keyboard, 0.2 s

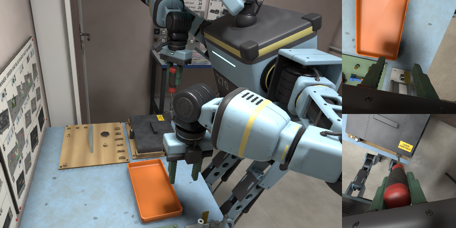R 41 346 893, 2 100 -1, -77 2 64, 29. L 71 439 478, 0 100 0, 96 0 28, 50. Base. Camera 1399, 4 48 88, 100 -9 0

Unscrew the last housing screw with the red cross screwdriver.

R> d1 e26 x29
